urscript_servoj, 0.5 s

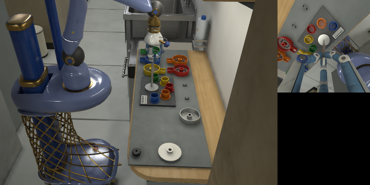R joints 4 8 7 105 -1 67 172, 455 21 1073, 0 0 -100, -98 -20 0, 6, tips 0 -10 145, 9 5 146, -10 5 145. Torso joints 530. Base. Camera 433 -1151 1742, -3 80 -60, 100 4 0
servoj([0.0655, 0.1432, 0.1274, 1.8360, -0.0150, 1.1628, 3.0040])
rq_move(245)
set_thumb([0.000, -0.010, 0.145])
set_index([0.009, 0.005, 0.146])
set_middle([-0.010, 0.005, 0.145])
set_torso([0.530])
set_base([0.000, 0.000, 0.0000])

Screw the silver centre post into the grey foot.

servoj([0.0653, 0.1437, 0.1289, 1.8349, -0.0234, 1.1633, 2.9794])
rq_move(237)
set_thumb([0.000, -0.014, 0.146])
set_index([0.012, 0.007, 0.146])
set_middle([-0.012, 0.006, 0.146])
